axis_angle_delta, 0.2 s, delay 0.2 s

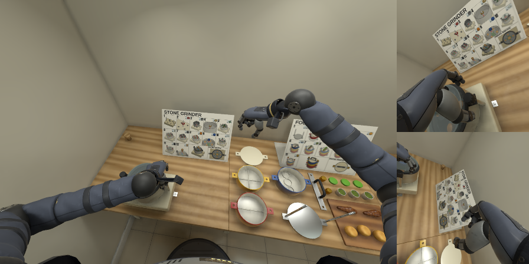R 531 -199 377, 0 0 -100, 70 71 0, 27, tips 14 18 124, 15 75 126, 6 44 74, -10 40 66, -22 39 60. L 410 153 198, 0 0 -100, -100 -5 0, 72, tips 15 -5 125, 23 -91 126, 6 -92 125, -10 -40 66, -21 -39 60. Base. Head 0 49. Camera 128 0 830, 66 0 -75, 0 -100 0

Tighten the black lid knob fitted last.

right position: 0.0 0.0 0.0; gripper: 2.7; thumb: -0.1 -0.1 0.0; index: 0.0 0.0 0.0; middle: 0.0 0.0 0.0; ring: 0.0 0.0 0.0; little: 0.0 0.0 -0.1
left position: 0.0 -0.1 -0.8; rotation: -0.01 0.05 -1.00 0.5; gripper: 4.4; thumb: 0.0 -1.1 0.0; index: 0.0 1.6 0.0; middle: 0.0 1.3 0.0; ring: 0.0 0.0 0.0; little: 0.0 -0.1 -0.1
base: 0.0 0.0 0.0
head: -0.1 -0.1
